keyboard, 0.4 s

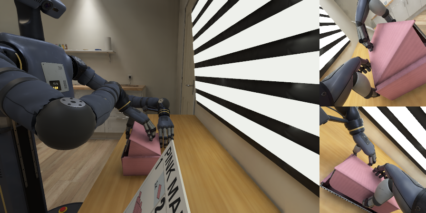R -80 263 594, -1 100 0, 100 1 7, 87, tips 15 -3 124, 21 102 125, 4 96 125, -13 93 122, -27 93 108. L 16 329 664, 1 97 -26, -5 26 96, 62, tips 15 -9 124, 21 -85 125, 4 -86 125, -13 -86 122, -27 -88 109. Base. Camera 376, 0 22 98, 100 -2 0

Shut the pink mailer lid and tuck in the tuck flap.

R> a1 f5 l1 x15
